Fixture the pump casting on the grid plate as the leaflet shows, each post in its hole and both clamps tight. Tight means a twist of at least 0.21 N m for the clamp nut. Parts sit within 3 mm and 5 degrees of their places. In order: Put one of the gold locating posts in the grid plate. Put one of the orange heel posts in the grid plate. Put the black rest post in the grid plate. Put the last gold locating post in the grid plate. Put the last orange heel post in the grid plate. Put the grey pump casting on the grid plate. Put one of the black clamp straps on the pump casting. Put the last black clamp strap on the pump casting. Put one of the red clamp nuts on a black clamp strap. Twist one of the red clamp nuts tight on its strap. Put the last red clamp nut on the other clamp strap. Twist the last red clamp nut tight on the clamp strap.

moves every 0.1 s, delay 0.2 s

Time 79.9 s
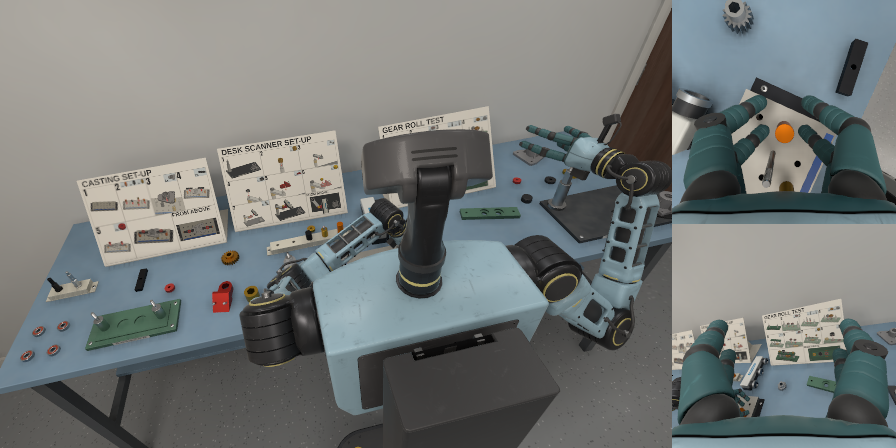C542 R613618443459507591588528538112t519434631i519566631m481566631r481434631e622680357 L539705443541587528558499419035t519526631i519474631m481475631r481525631e456672383

L498460499
L495464501
L489472504500499500500
L477483509500497500500
L463492513500494500500
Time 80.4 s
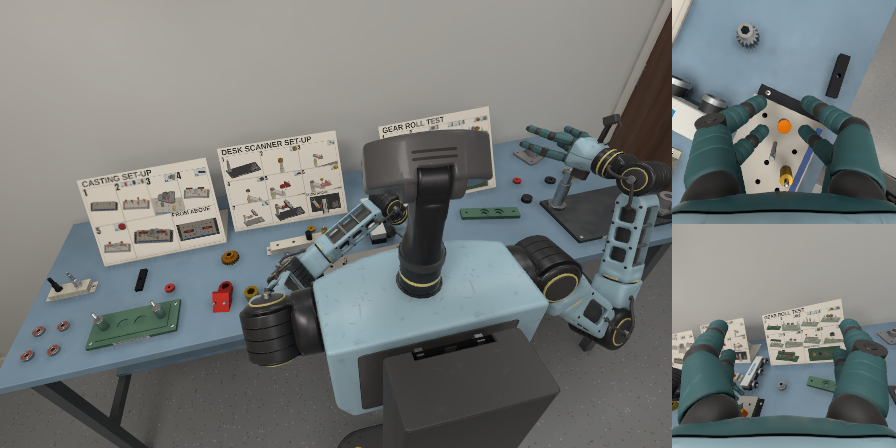C542 R613618443459507591588528538112t519434631i519566631m481566631r481434631e622680357 L539693443541587528558499419034t519525631i519475631m481475631r481525631e456669386

L450498519501490500500
L440502523501486499500e467506491
L435505525502483499500e466507488
L433507525502481499500e467507486
L433508526501480500500e468504486
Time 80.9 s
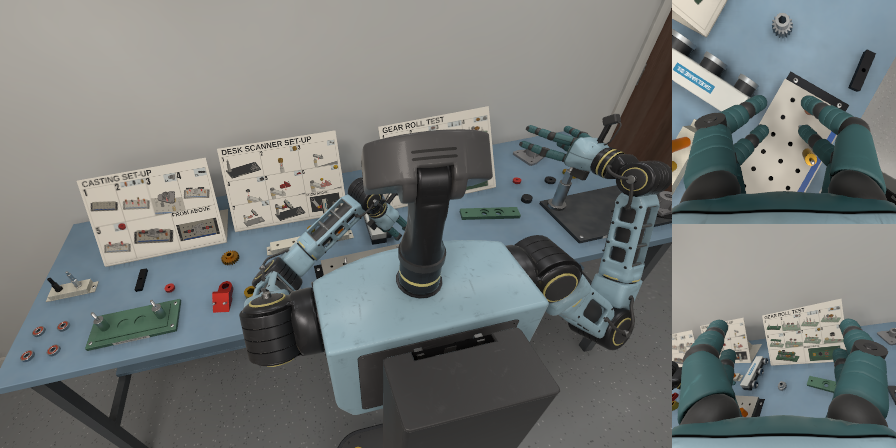C542 R613618443459507591588528538112t519434631i519566631m481566631r481434631e622680357 L525690449538587532565499424034t519525631i519475631m481475631r481525631e448668385

L432508526501480500500e471502487
L432508527501480500500
L432508526500480500500
L432509526500480500500
L432510526499480501500
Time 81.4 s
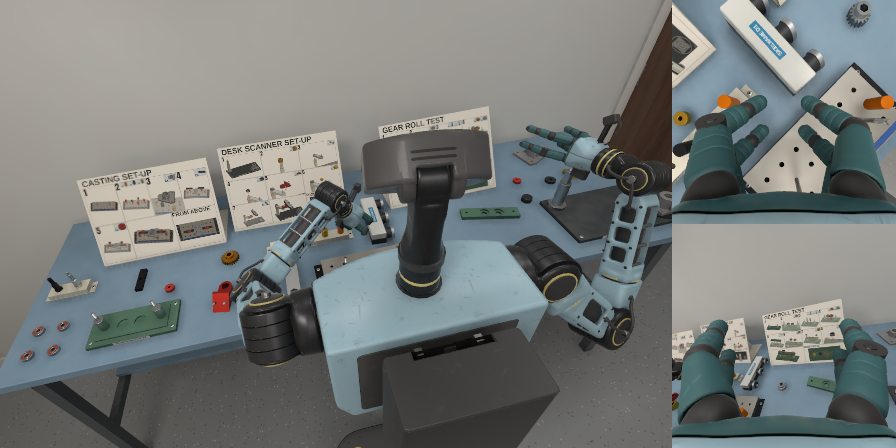C542 R613618443459507591588528538112t519434631i519566631m481566631r481434631e622680357 L498693459530586542582499443033t519525631i519475631m481475631r481525631e435670379

L433510526499480501500
L435510526499481502500e489496497
L441511523500484501500e492497498
L449512519500488501500e495498498
L462514514501492501500
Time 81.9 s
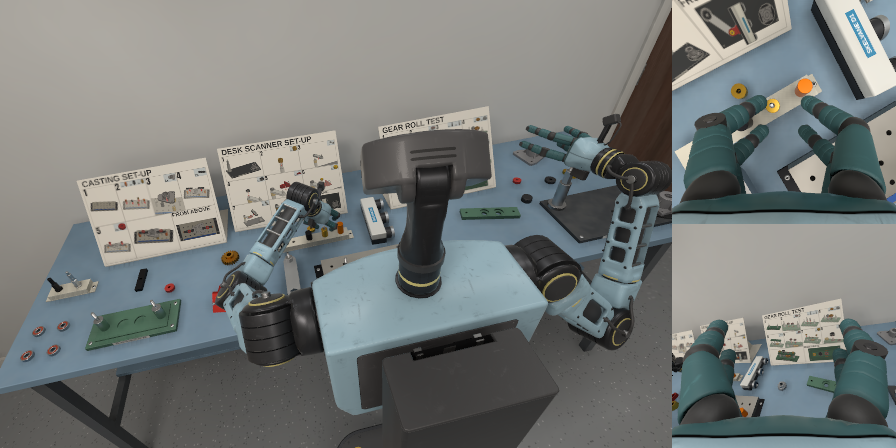C542 R613618443459507591588528538112t519434631i519566631m481566631r481434631e622680357 L469698469516587547595499469033t519525631i519475631m481475631r481525631e428668377

L474518509500495501500
L485522504
L493524501
L497518500
L499510499
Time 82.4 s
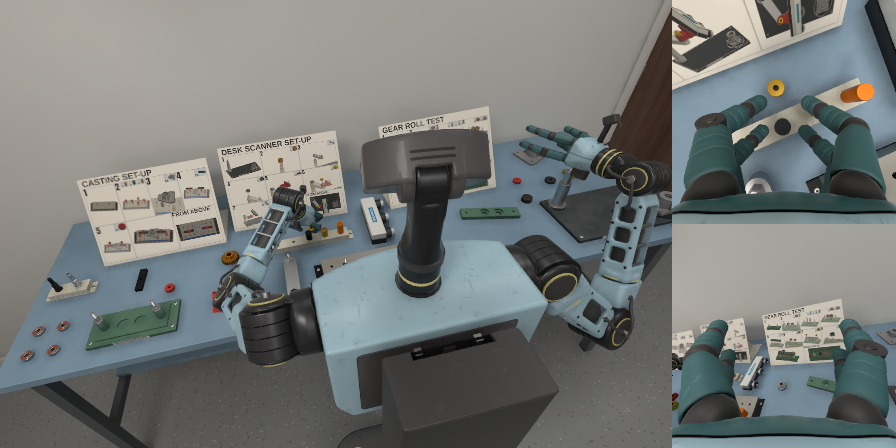C542 R613618443459507591588528538112t519434631i519566631m481566631r481434631e622680357 L457704474511587548598500478033t519525631i519475631m481475631r481525631e427668376

hold
hold
hold
L501501500t500495500i500505500m500504500r500496500
L501501502
Lt500495500i500505500m500504500r500496500
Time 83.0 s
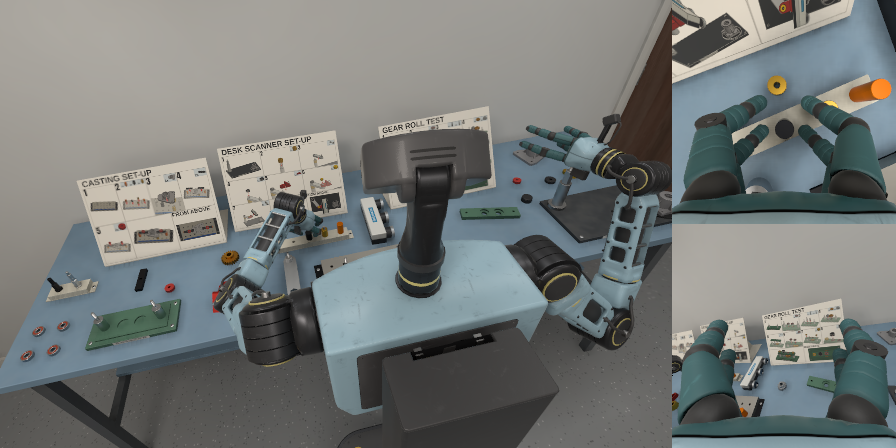C542 R613618443459507591588528538112t519434631i519566631m481566631r481434631e622680357 L456708474511587548598500479033t519525631i519475631m481475631r481525631e427669375

L501500501t500495500i500505500m500504500r500496500
Lt500495500i500505500m500504500r500496500
Lt500495500i500505500m500504500r500496500
Lt500495500i500505500m500504500r500496500
Lt500495500i500505500m500499500r500496500
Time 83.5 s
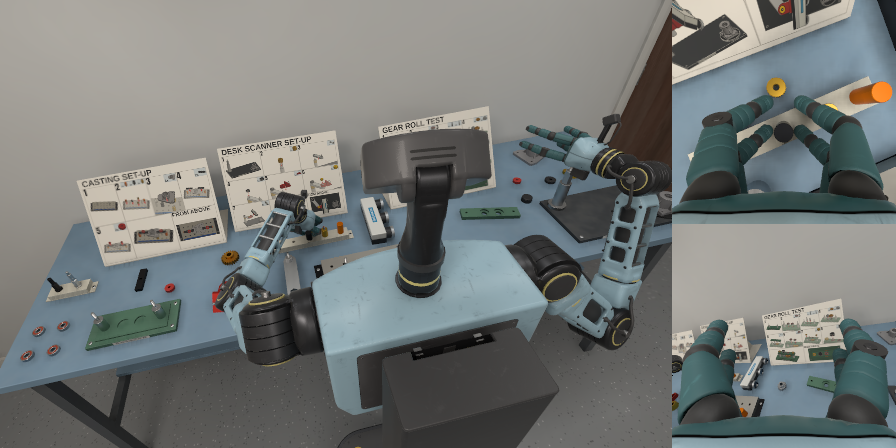C542 R613618443459507591588528538112t519434631i519566631m481566631r481434631e622680357 L457709475511587548598500479020t519518631i519481631m481480631r481520631e428669376

Lt500495500i500505500m500499500r500501500
Lt500494500i500505500r500501500
Lt500494500i500505500
Lt500495500i500505500
Li500505500
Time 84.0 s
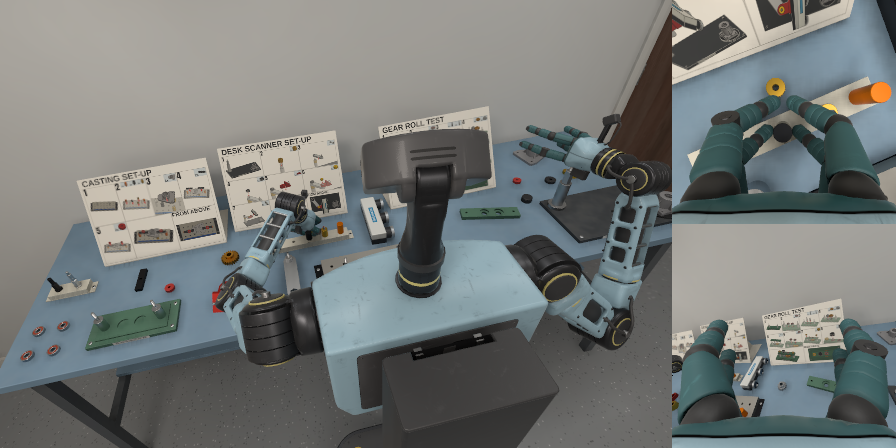C542 R613618443459507591588528538112t519434631i519566631m481566631r481434631e622680357 L457709475511587548598500479003t519509631i519489631m481480631r481518631e428669376

Lt500497499i500504499m500505499r500495499
Lt500496498i500506497m500507498r500493498
Lt500498499i500504499m500501500r500498500
L499498498t500495498i500506498m500504499r500496499
L499495498i500507497r500495498
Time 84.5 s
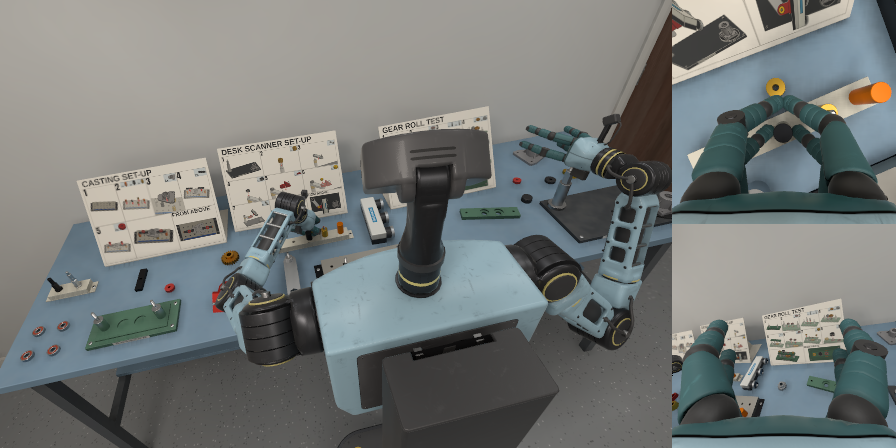C542 R613618443459507591588528538112t519434631i519566631m481566631r481434631e622680357 L457709475511587548598500479000t519505631i519493631m481482631r481517631e428669376

L499486499m500505498r500495498
L499476499
L500468499
L501467496t500496498i500506497
L508472490500502500500
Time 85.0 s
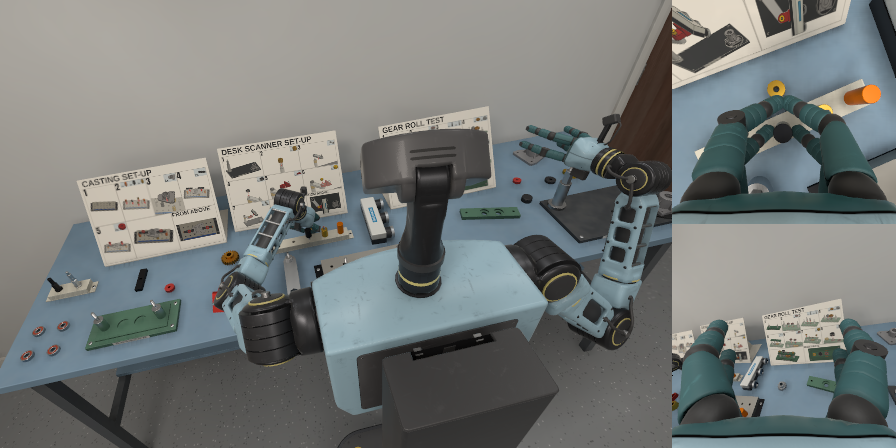C542 R613618443459507591588528538112t519434631i519566631m481566631r481434631e622680357 L457705475511587549598500478000t519505631i519493631m481482631r481516631e427668376

L516479481500506500500t500497498
L528486469500513500500i500505498
L537490460500521500500e493510487
L543493453500527499500
L546495450500530499500
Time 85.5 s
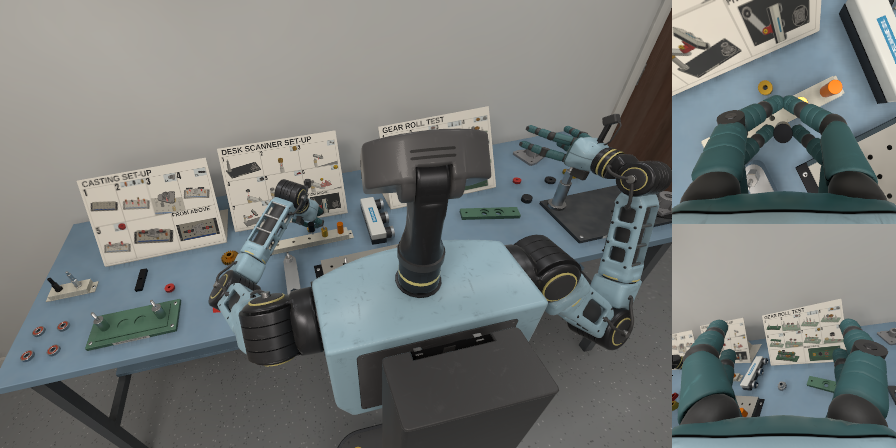C542 R613618443459507591588528538112t519434631i519566631m481566631r481434631e622680357 L463695469514587548596500471000t519505631i519493631m481482631r481516631e425666376

L548496449500531500500t500497499
L548498448500532500500
L548499448499532500500
L547501450499532500500i500504498
L543502454499528500500e507507499
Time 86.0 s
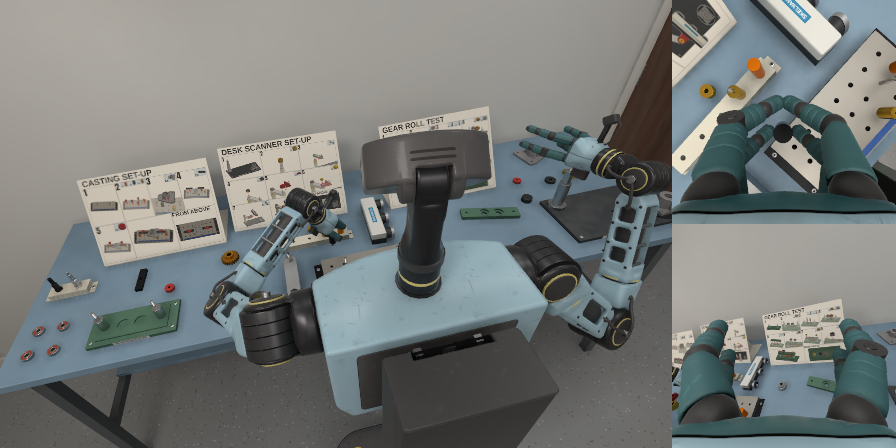C542 R613618443459507591588528538112t519434631i519566631m481566631r481434631e622680357 L482693451531586540577501437000t519505631i519493631m481482631r481516631e422670371

L538504460499524500500t500498499
L528510469499518499500
L519516479499512499500
L510524488
L504528494
